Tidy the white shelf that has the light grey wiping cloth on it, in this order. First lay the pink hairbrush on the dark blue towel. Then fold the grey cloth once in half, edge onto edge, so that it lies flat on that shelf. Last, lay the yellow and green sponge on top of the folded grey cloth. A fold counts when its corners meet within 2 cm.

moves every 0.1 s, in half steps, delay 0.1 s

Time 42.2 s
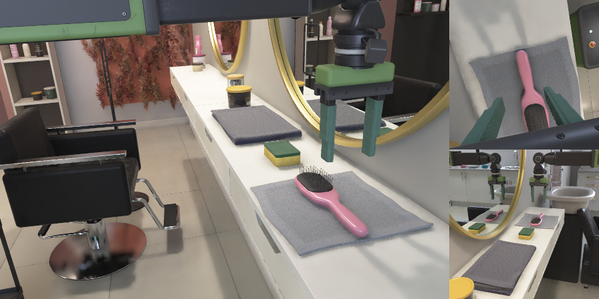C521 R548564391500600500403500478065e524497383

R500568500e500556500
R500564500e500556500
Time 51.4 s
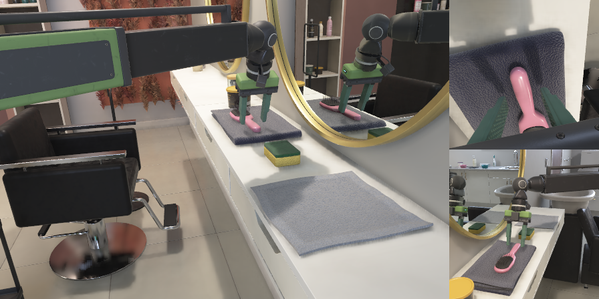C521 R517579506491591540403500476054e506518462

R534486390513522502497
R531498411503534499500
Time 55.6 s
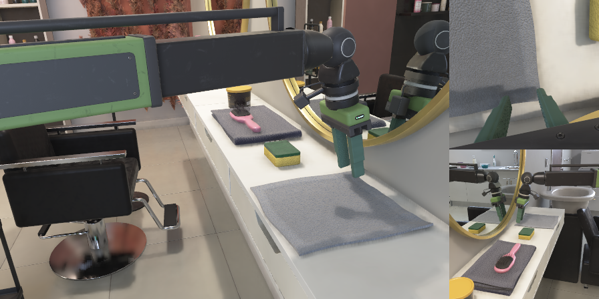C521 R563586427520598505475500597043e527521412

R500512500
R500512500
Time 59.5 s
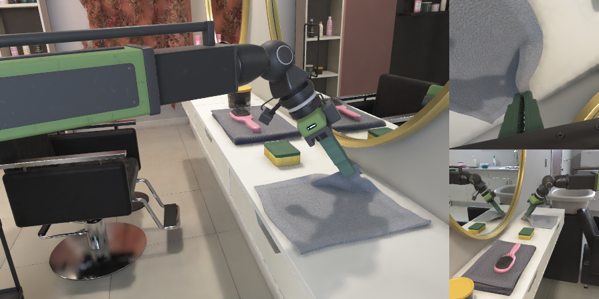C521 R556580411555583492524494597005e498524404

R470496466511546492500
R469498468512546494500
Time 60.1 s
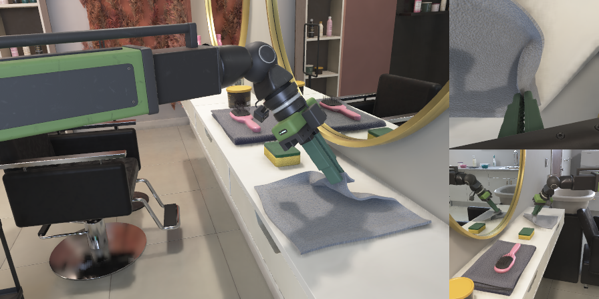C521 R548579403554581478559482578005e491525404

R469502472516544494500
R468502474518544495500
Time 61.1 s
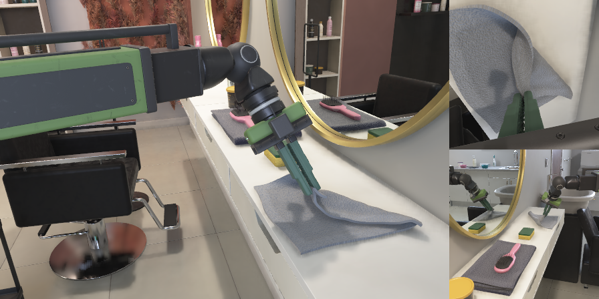C521 R533580394544583465590460518005e483525404

R463498494510546489500
R464498496510546489500
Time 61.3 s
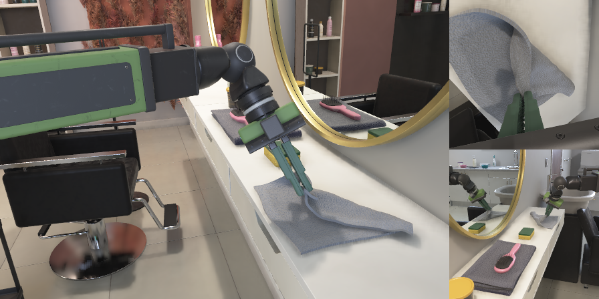C521 R530580393542583462590457505005e481525405

R463498498507546490500
R461498503507546490500
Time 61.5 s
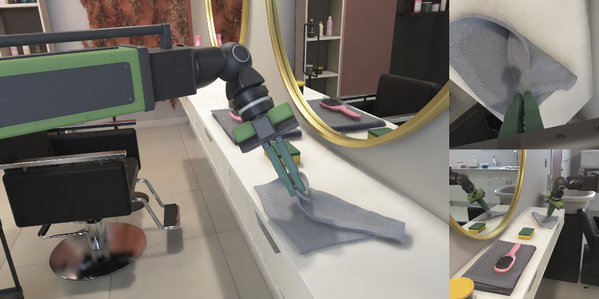C521 R527580393539582458588454492005e480525406

R461498508505546489500
R465496514504546491500
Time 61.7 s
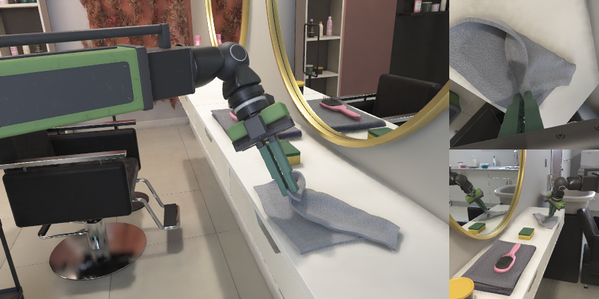C521 R523579393535582455585452479005e479525409

R467494522500546491500
R471490533495546491500
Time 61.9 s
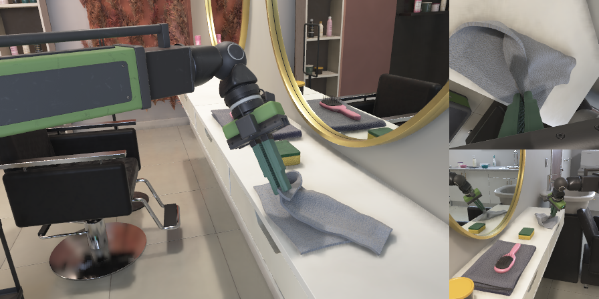C521 R520579395531581451580450467005e479525412

R475484543492544494500
R481482549488536497500
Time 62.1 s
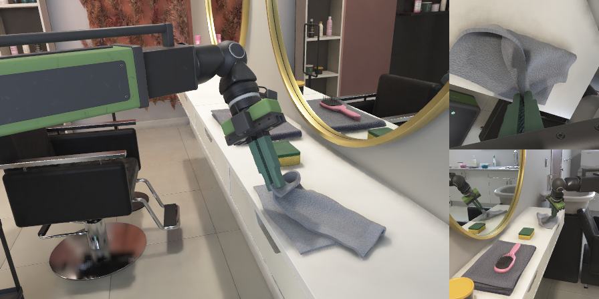C521 R518578398526580446574447458005e481525418

R488482545487524498500
R493486530491514500500
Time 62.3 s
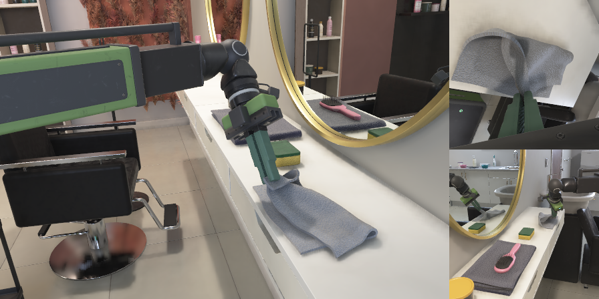C521 R516576402522577440570445454005e483525425

hold
hold
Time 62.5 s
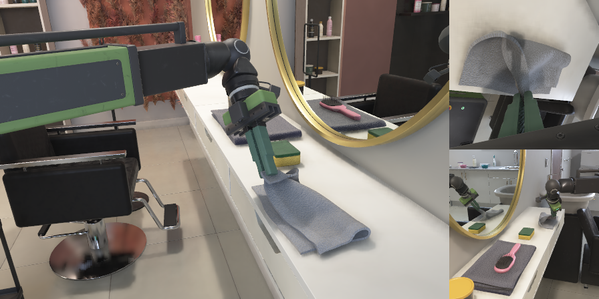C521 R516576404521576439568444453005e483525428

hold
hold
R502500519499500502500
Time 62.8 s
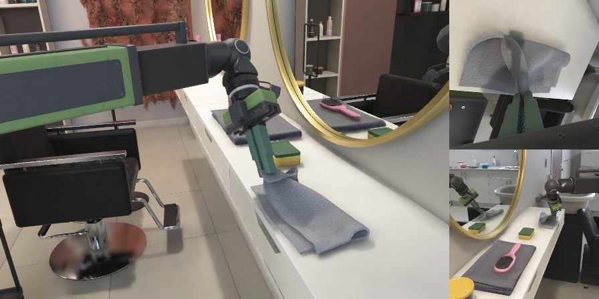C521 R516576404520576438568444453005e484525428

R504502533502502505500
R507516532510502507500
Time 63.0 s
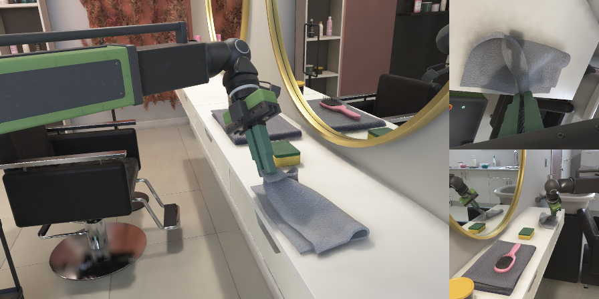C521 R516575405520576438569444453005e484525429

R508528517518502509519
R503528504517500506500
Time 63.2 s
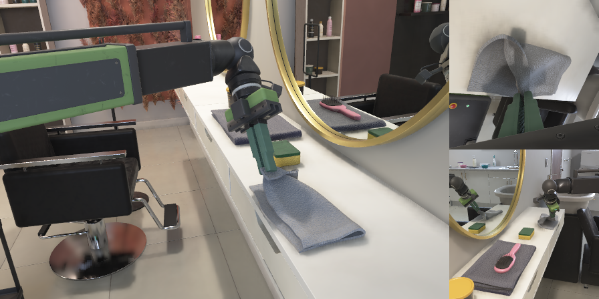C521 R517577408517579441570448450008e487524431

R497518501510500502536
R493508506
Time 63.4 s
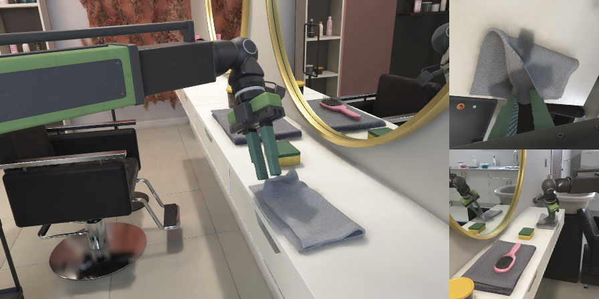C521 R517579408516582445571451448036e487525429

R488500507500500500516
R477494511497496501500
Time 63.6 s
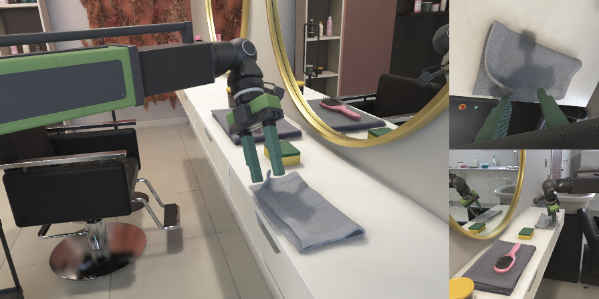C521 R516580409516582445570451448052e486525429

R467490518492494503504
R466486521489492504500
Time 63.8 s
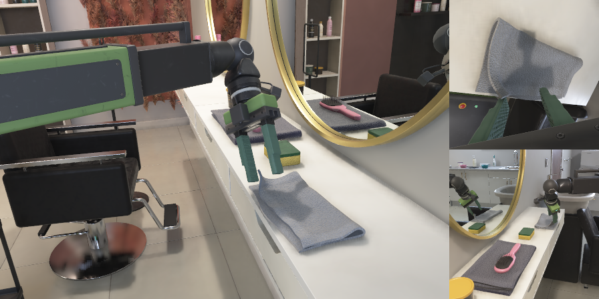C521 R513579410517581444572451450056e484524431

R470486521489492504500
R477488516491492505500
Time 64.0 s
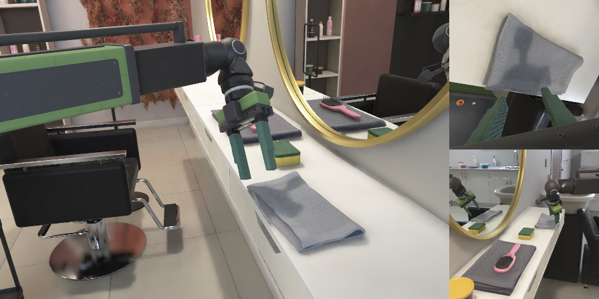C521 R510578412517579441573450454056e481525434

R486492511494494504500
R493494506496496503500
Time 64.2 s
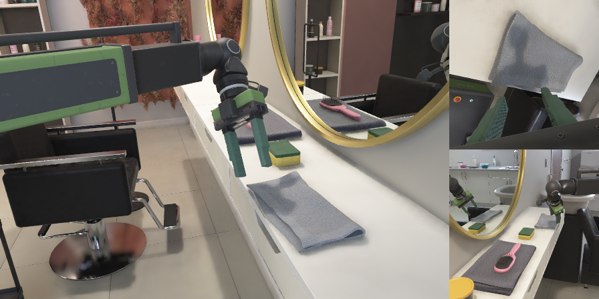C521 R509577413518578440575450457056e479525435

R497496501497498501503
R500498500
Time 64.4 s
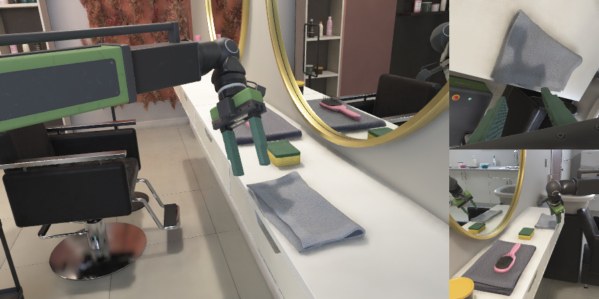C521 R509577413518578439575450458059e479525436

R500500500500500500500
hold
R500500500
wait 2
R502498505497494505500
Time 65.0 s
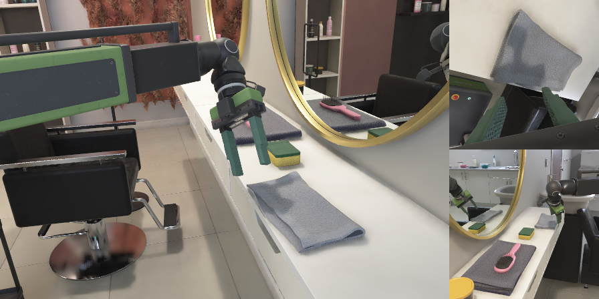C521 R508577413518577439575450458059e479525436

R506498512497486512503
R511496523493476519500
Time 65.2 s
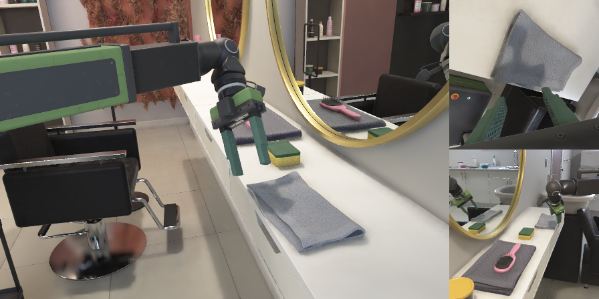C521 R509576414518577439578451460062e479525437

R515496534492470523503
R521496545492468527500
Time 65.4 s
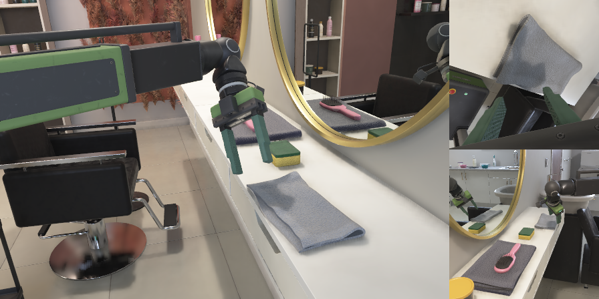C521 R510576416518577438584455468065e481525440

R524498556491466529504
R529498565491466529500
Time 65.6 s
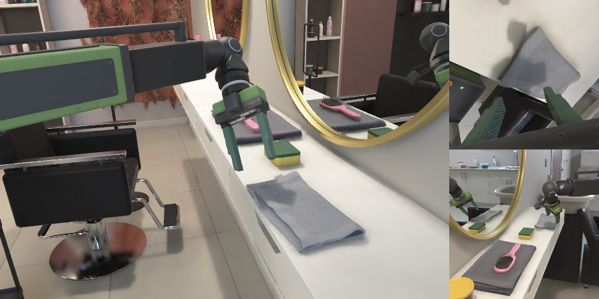C521 R511576419518577438588460476069e481525442

R530498572493466530505
R534500578493468528500
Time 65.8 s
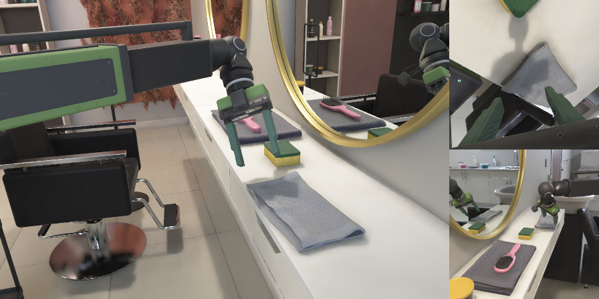C521 R514576427517576437594469488074e486525450

R539500585493468528507
R543504596497468530500
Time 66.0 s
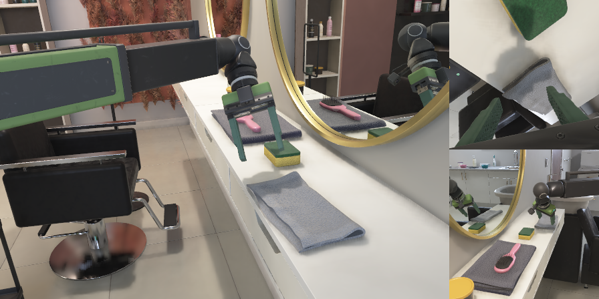C521 R517576434517576437597477498081e489525457

R548508605500468529506
R551516613504470529500
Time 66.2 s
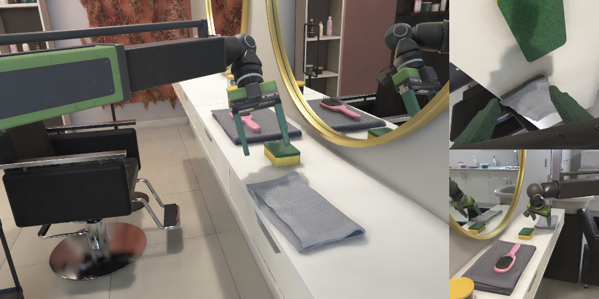C521 R521576442516577438599486507087e494525465

R550520614509472527503
R542518598509478522500
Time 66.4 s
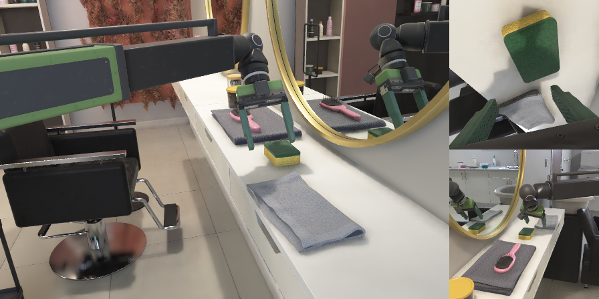C521 R525578452514579441599494516090e499525473

R533516575508484515500
R520508543
